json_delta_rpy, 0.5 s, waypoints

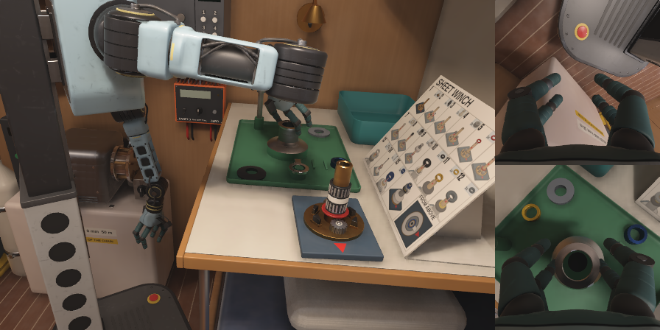R 539 -85 978, 55 8 -83, 15 -99 0, 75, tips 19 -46 131, 19 45 131, -19 35 133, -19 -35 133. L 159 202 463, -20 2 -98, -90 -40 18, 46, tips 19 31 131, 19 -31 131, -19 -31 131, -19 31 131. Base. Camera -74 -879 1358, 45 76 -47, 87 -48 5

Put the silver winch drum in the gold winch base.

{"right": {"position": {"x": -0.1, "y": -1.2, "z": 10.5}, "thumb": {"thumb_x": 0.0, "thumb_y": 0.7, "thumb_z": 0.0}, "index": {"index_x": 0.0, "index_y": 0.2, "index_z": 0.0}, "middle": {"middle_x": 0.0, "middle_y": -16.1, "middle_z": 0.4}, "ring": {"ring_x": 0.0, "ring_y": 16.1, "ring_z": 0.3}}, "left": {"position": {"x": 0.2, "y": -0.1, "z": 0.0}, "thumb": {"thumb_x": 0.0, "thumb_y": 0.1, "thumb_z": 0.0}, "index": {"index_x": 0.0, "index_y": 0.5, "index_z": 0.5}, "middle": {"middle_x": 0.0, "middle_y": 0.5, "middle_z": 0.5}, "ring": {"ring_x": 0.0, "ring_y": 0.4, "ring_z": 0.5}}}
